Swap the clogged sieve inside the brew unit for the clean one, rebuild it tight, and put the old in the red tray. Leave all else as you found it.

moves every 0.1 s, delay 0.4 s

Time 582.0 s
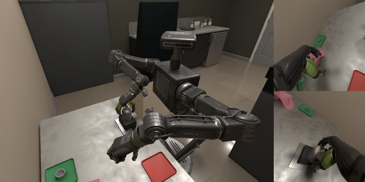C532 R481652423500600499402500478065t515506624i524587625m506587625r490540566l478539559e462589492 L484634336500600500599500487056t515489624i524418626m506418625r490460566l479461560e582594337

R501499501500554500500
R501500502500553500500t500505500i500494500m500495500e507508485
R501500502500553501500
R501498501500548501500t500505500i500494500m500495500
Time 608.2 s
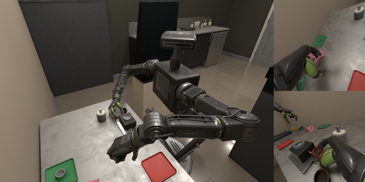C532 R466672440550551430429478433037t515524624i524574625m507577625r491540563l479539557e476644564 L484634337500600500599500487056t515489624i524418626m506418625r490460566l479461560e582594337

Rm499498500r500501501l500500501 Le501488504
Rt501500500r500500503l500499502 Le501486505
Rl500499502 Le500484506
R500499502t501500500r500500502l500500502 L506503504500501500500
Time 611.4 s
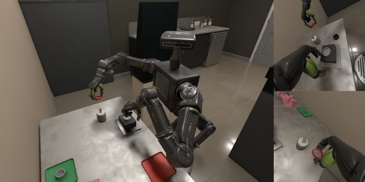C532 R426647459504600495433499426035t515522624i524571625m506572625r490541564l479540558e462611552 L488648415500600499585499448056t515489624i524418626m506418625r490460566l479461560e533645349

L486498550501507501500
L488503544501507501500
L490510536500507501500
L492519526e493501512
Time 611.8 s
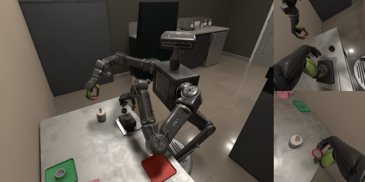C532 R422647460501600500432501426035t515522624i524571625m506572625r490541564l479540558e461610550 L482647434501600499580499439056t515489624i524418626m506418625r490460566l479461560e517643361

L495528516501502500500e502507502
R501498499 L498528507e507513498
L501521502
L502512500
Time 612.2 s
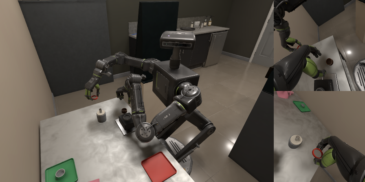C532 R422647460500600500433500426035t515522624i524571625m506572625r490541564l479540558e461611551 L475650456500600499572499431056t515489624i524418626m506418625r490460566l479461560e505642376

hold
hold
hold
hold
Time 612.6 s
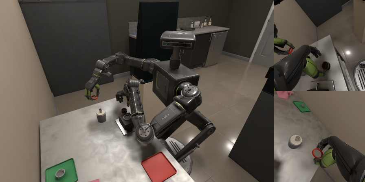C532 R422647460500600500433500426035t515522624i524571625m506572625r490541564l479540558e461610550 L474661459501600500571499430056t515489624i524418626m506418625r490460566l479461560e507646376

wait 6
R502499498 L501499498
hold
R502499498 L501500498
hold
hold
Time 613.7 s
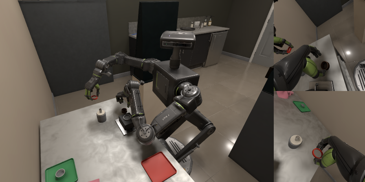C532 R422647460500600500433500426035t515522624i524571625m506572625r490541564l479540558e462610551 L474662459500600500571500430056t515489624i524418626m506418625r490460566l479461560e507647376

hold
L500508496t500497500i500501500m500501500
L499518493t500492500i500503500m500503500r500500498l500500499
L499521494t500489500i500510500m500511500r500500499l501500500
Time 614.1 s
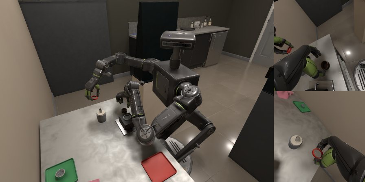C532 R423647459500600500433500426035t515522624i524571625m506572625r490541564l479540558e461610550 L474662458500600500571500430056t515489624i524418626m506418625r490460566l479461560e508647375

L500518498t500489500i500512500m500512500
L501513499t500499500i500501500m500501500r500500501
L502509500t500494499i500502499m500502499r500500499l500500499
L501505499t500493499i500503499m500503499r500500497l500500498
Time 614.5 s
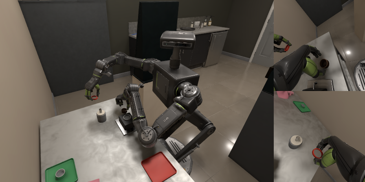C532 R423647459500600500433500426035t515522624i524571625m506572625r490541564l479540558e461610550 L473667457500600500571500430049t515484624i524420626m506420625r490460566l479461559e510650374

L501501499t501491499i500506499l500500497
Lt501491498m500505499r500500497
L501500500t501490498i499506499m500505499r500500497l501500497
Lt501489497m500506498r500500497
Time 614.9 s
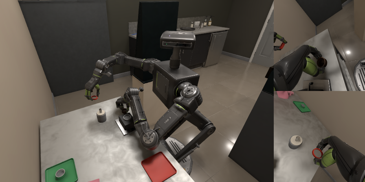C532 R423647459500600500433500426035t515522624i524571625m506572625r490541564l479540558e461610550 L473673456500600500571500430035t515477624i524426625m506427625r490460565l479461559e513653373

Lt501488497i499507499r500500497l501499498
L501498500r500499497l500499498
L501487499
L501474499
L501461499r499499498l500499498
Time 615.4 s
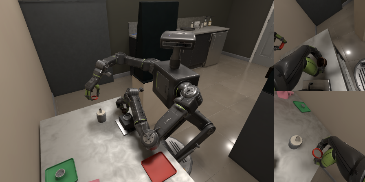C532 R423647459500600500433500426035t515522624i524571625m506572625r490541564l479540558e461610550 L473673456500600500571500430033t515476624i524428625m506428625r490460560l479461555e513654373

L502453496
L505456485500498500500
L509466471500496500500r500498499l500499499
L511480458500495500500
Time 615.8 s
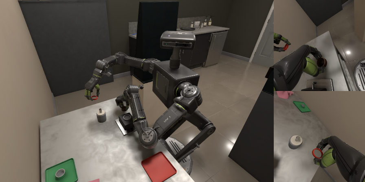C532 R423647459500600500433500426035t515522624i524571625m506572625r490541564l479540558e461610550 L473666456500600500571500430033t515476624i524428625m506428625r490459558l479460553e511651373

L513492451500495500500
L514499449500494500500
L514500449500494500500
L514499450500494499500
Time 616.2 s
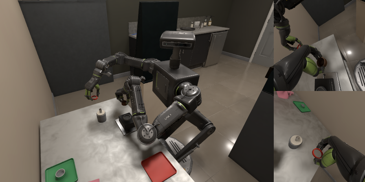C532 R423647460500600500433500426035t515522624i524571625m506572625r490541564l479540558e461610550 L475649448500600500574500433033t515476624i524428625m506428625r490458556l478458551e508641370

L513499450499494499500
L513500450499495500500
L514500449500495500500
L515500449500494500500
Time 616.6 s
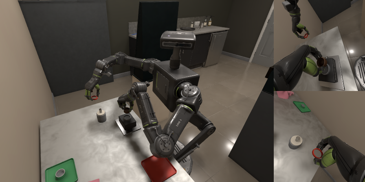C532 R423647459500600500433500426035t515522624i524571625m506572625r490541564l479540558e461610550 L482648422500600501581501441033t515476624i524428625m506428625r490457556l478458551e529641350

L516500450500493500500
L518501452500492499500
L520503454500491499500
L522504458499489500500
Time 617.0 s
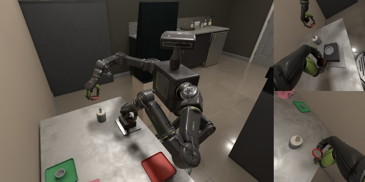C532 R423647459500600500433500426035t515522624i524571625m506572625r490541564l479540558e461610550 L488649400499600500585501448033t515476624i524428625m506428625r490457556l478458551e553639339

L524505463499487500500
L526505469500487500500e563430512
L527506472500486499500e555427521
L528506471499485500500e546439528
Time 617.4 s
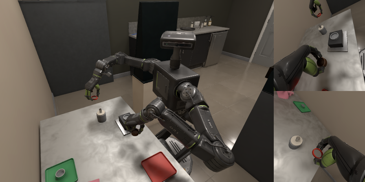C532 R423647459500600500433500426035t515522624i524571625m506572625r490541564l479540558e461610550 L495650382500600501591500458033t515476624i524428625m506428625r490457556l478458551e573632335

R500499501 L531508469500483500500
L534509466500481500500
L533513468500483500500
L528516474500486500500
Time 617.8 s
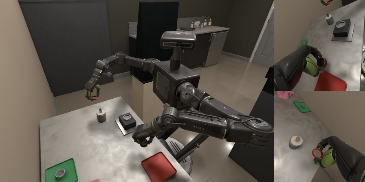C532 R423647459500600500433500426035t515522624i524571625m506572625r490541564l479540558e461611550 L507653368500600500597500477033t515476624i524428625m506428625r490457556l478458551e600605340

L517517484499492500500
L506515494
L501509499
L500502500500500499500
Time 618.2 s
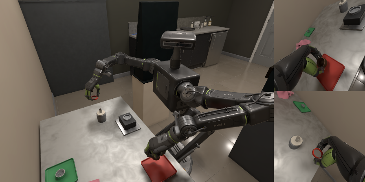C532 R423647459500600500433500426035t515522624i524571625m506572625r490541564l479540558e461610550 L521658354500600501600500503033t515476624i524428625m506428625r490457556l478458551e615587354

L500499501
hold
hold
hold
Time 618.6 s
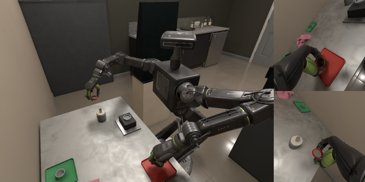C532 R423647459500600500433500426035t515522624i524571625m506572625r490541564l479540558e461610550 L524664351500600500600500508033t515476624i524428625m506428625r490457556l478458551e617585356

hold
hold
hold
L499499502t500488498
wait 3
L499508501
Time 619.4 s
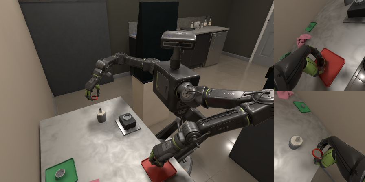C532 R423647459500600500433500426035t515522624i524571625m506572625r490541564l479540558e461610550 L523664351500600500600500508033t515476624i524428625m506428625r490457556l478458551e616585356

L498516501
L497517500
L498514500
L499509501
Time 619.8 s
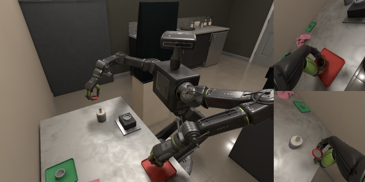C532 R423647459500600500433500426035t515522624i524571625m506572625r490541564l479540558e461610550 L523664351500600500600500508033t515476624i524428625m506428625r490457556l478458551e616585356

L500506502t501490498i499505499m500504499
L501503501t500497500i500502500m500501500
L501501501500500500500t500501500i500499500m500499500
Lt500503500i500497500m500497500
